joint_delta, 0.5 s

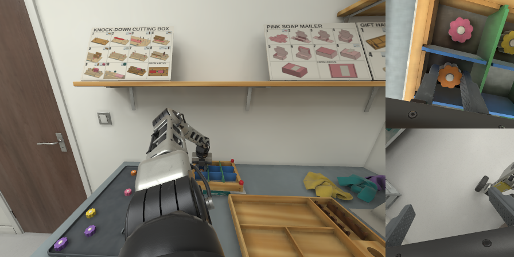R joints 145 53 -123 120 -51 115 -169, 272 -289 341, -32 -34 -88, -73 68 0, 110. L joints 13 102 -61 66 -62 47 38, 222 731 59, 4 17 -99, 97 -24 -1, 32. Torso joints 480. Base. Head 80 18. Camera 56 92 538, 17 94 -31, 98 -17 0

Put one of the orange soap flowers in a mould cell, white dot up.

L493476500485491487502496 B500500500 E500500
